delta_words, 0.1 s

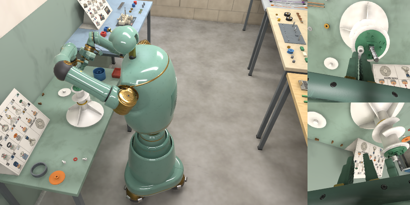R -468 982 1374, -46 76 -45, 70 0 -71, 20. L -474 990 1252, 0 100 0, -31 0 -95, 5. Base. Camera 1992, 0 69 73, 100 0 0

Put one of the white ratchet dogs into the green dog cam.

L down 3 near 1 close 1 B500500500
